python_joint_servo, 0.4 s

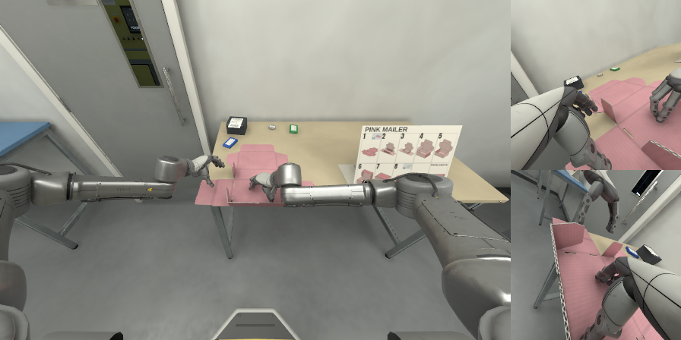R joints 57 42 -83 108 31 -47 52, 598 -25 17, 2 1 -100, 71 70 3, 104, tips 9 -9 133, 24 111 135, 7 112 135, -11 113 131. L joints 60 64 -92 104 2 -20 109, 664 174 77, 12 -37 -92, -95 24 -22, 89, tips 10 2 134, 25 -103 135, 7 -104 135, -11 -104 131. Torso joints 816. Base. Head 0 45. Camera 134 0 638, 71 0 -71, 0 -100 0
right.servo_j([0.987, 0.735, -1.451, 1.893, 0.534, -0.819, 0.909])
right.gripper.move(0.104)
right.move_thumb(0.009, -0.009, 0.133)
right.move_index(0.024, 0.111, 0.135)
right.move_middle(0.007, 0.112, 0.135)
right.move_ring(-0.011, 0.113, 0.131)
left.servo_j([1.042, 1.110, -1.609, 1.814, 0.031, -0.357, 1.899])
left.gripper.move(0.089)
left.move_thumb(0.010, 0.002, 0.134)
left.move_index(0.025, -0.103, 0.135)
left.move_middle(0.007, -0.104, 0.135)
left.move_ring(-0.011, -0.104, 0.131)
torso.move(0.816)
base.move(0.000, 0.000, 0.000)
head.move(0.000, 0.784)

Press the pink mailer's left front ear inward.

right.servo_j([0.998, 0.724, -1.465, 1.871, 0.571, -0.820, 0.897])
right.move_thumb(0.010, -0.006, 0.133)
right.move_index(0.025, 0.113, 0.135)
right.move_middle(0.006, 0.119, 0.135)
right.move_ring(-0.011, 0.114, 0.131)
left.servo_j([1.187, 1.131, -1.863, 2.165, 0.087, -0.846, 1.822])
left.gripper.move(0.084)
left.move_thumb(0.010, -0.002, 0.134)
left.move_index(0.025, -0.100, 0.135)
left.move_middle(0.007, -0.103, 0.135)
left.move_ring(-0.011, -0.102, 0.131)
base.move(0.000, 0.000, 0.001)
